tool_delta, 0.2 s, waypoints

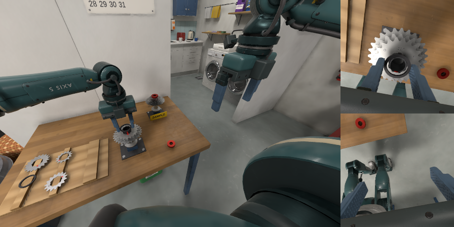R 174 168 271, 0 100 0, 91 0 42, 110. L -180 321 327, 0 100 0, 91 0 42, 44. Base. Camera 467, 0 62 79, 100 0 0

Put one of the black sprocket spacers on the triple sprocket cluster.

L499502503500500500495 B500500500
